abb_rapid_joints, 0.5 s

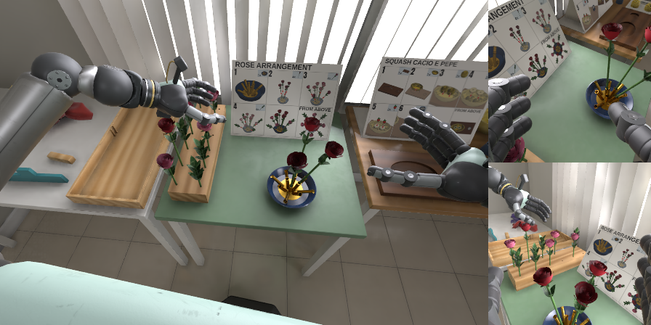R joints -9 38 34 132 -64 20 141, 461 -217 408, 54 84 -7, 84 -52 14, 126, tips 0 -75 145, 23 74 147, 0 74 147, -23 74 147. L joints 32 57 -18 117 -61 0 159, 578 180 345, 50 -70 -52, -83 -56 -3, 75, tips 0 47 145, 23 -45 146, 0 -46 147, -23 -45 146. Torso joints 780. Base. Camera 126 14 738, 59 11 -80, 18 -98 0
T_ROB_R: MoveAbsJ [-9.4,37.6,33.6,131.8,-63.8,19.6,141.5], vmax, fine, tool0;
T_ROB_R: g_MoveTo 126.1;
T_ROB_R: Set_thumb [0.0,-75.3,145.1];
T_ROB_R: Set_index [23.0,73.6,146.7];
T_ROB_R: Set_middle [0.0,73.6,146.7];
T_ROB_R: Set_ring [-23.0,73.6,146.7];
T_ROB_L: MoveAbsJ [32.1,57.5,-17.8,116.5,-61.0,-0.4,158.9], vmax, fine, tool0;
T_ROB_L: g_MoveTo 75.2;
T_ROB_L: Set_thumb [0.0,47.3,144.9];
T_ROB_L: Set_index [23.0,-44.9,146.2];
T_ROB_L: Set_middle [0.0,-45.6,146.6];
T_ROB_L: Set_ring [-23.0,-44.9,146.2];
Set_torso [780.2];
Set_base [0.0,0.0,0.0];

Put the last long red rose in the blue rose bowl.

T_ROB_R: MoveAbsJ [-9.3,37.6,33.4,131.7,-63.8,19.5,141.4], vmax, fine, tool0;
T_ROB_L: MoveAbsJ [-0.1,66.5,13.5,123.2,-54.3,1.8,159.6], vmax, fine, tool0;
T_ROB_L: g_MoveTo 74.4;
T_ROB_L: Set_thumb [0.0,47.2,144.9];
T_ROB_L: Set_index [23.0,-45.3,146.2];
T_ROB_L: Set_middle [0.0,-45.5,146.7];
T_ROB_L: Set_ring [-23.0,-45.6,146.1];
